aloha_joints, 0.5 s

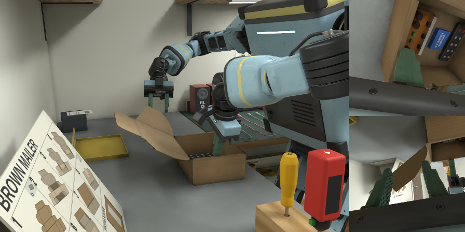R joints 65 86 -67 117 -53 40 109, 402 -297 978, 28 74 -62, -95 29 -8, 45. L joints 100 33 -104 123 76 -58 89, 340 34 913, -2 -35 -94, -6 -94 35, 0. Torso joints 478. Base. Camera 753 798 1230, -34 -91 -24, -93 36 -3
[1.746, 0.568, -1.821, 2.144, 1.323, -1.011, 1.553, 0.00, 1.126, 1.504, -1.171, 2.048, -0.931, 0.692, 1.898, 0.41, 0.478, 0.000, 0.000, 0.000]

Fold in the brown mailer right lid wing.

[1.741, 0.566, -1.827, 2.139, 1.317, -1.010, 1.552, 0.00, 1.084, 1.415, -1.156, 1.853, -0.596, 0.814, 1.875, 0.42, 0.478, 0.000, 0.000, 0.000]
